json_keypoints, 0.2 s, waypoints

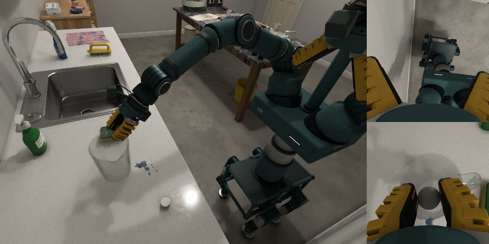R 849 -68 188, 71 10 -69, 14 -99 0, 27. L 488 212 450, 0 0 -100, 0 -100 0, 87. Camera 854 378 609, -34 -66 -67, -91 41 6
{"right": {"points": [763.6, -80.4, 271.3, 846.0, -44.6, 188.3, 852.7, -91.4, 188.3]}, "left": {"points": [487.7, 212.5, 569.9, 487.8, 159.0, 449.9, 487.8, 265.9, 449.9]}}

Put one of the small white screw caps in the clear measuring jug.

{"right": {"points": [787.8, -74.2, 259.1, 870.5, -41.3, 176.0, 876.4, -82.2, 175.9]}, "left": {"points": [487.9, 212.5, 569.7, 487.9, 159.0, 449.7, 487.9, 266.0, 449.7]}}
